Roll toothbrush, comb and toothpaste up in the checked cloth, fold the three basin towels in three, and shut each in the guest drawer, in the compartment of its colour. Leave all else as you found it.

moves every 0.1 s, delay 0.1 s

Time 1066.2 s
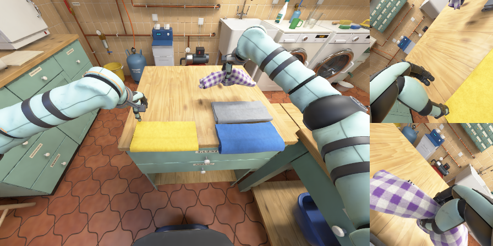C550 R549576379497600500502500600014t512526604i518553605m504554605e583549294 L458583333499600502490502401053t512493605i518428605m503428605e392556276 E497534

R474497496
R476497496
R485498497
hold
hold
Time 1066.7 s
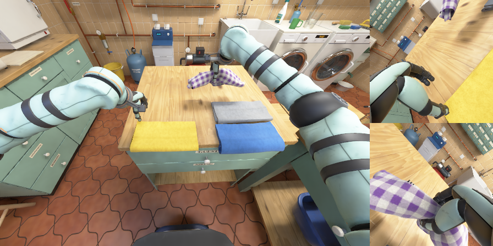C550 R536575378497600500502500600014t512526604i518553605m504554605e576549296 L458583333499600502490502401053t512493605i518428605m503428605e392556276 E497534

hold
hold
hold
R501498498
hold
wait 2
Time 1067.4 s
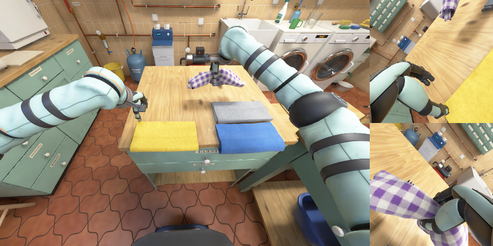C550 R536575378497600500501500600014t512526604i518553605m504554605e576549296 L458583333499600502490502401053t512493605i518428605m503428605e392556276 E497534

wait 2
B499499500
B497499500
R501497498 B495499500
B494498500
B493497500
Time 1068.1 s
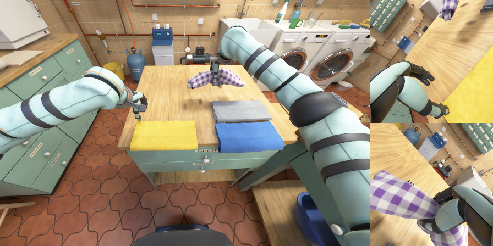C550 R536575378497600500501500600014t512526604i518553605m504554605e576548296 L458583333499600502490502401053t512493605i518428605m503428605e392556276 E497534

B492497500
B492497500
B491497500
B491497500
B491497500
